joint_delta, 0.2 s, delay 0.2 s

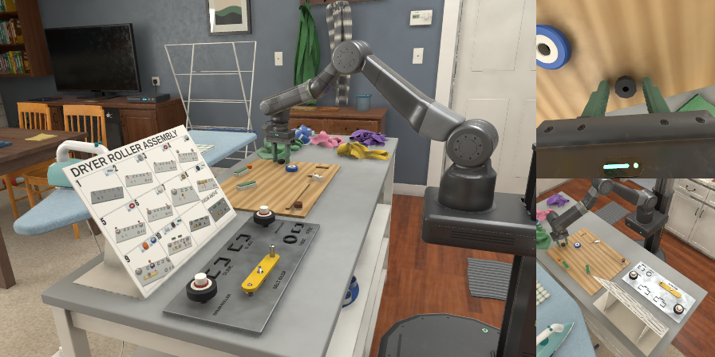R joints 14 64 46 0 70 -91, 713 -228 27, 0 0 -100, 97 -23 0, 46. Torso joints 430. Base. Camera 183 1220 484, 36 -88 -33, -93 -36 -4

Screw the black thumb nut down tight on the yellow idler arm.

R499500501496497502454 B500500500
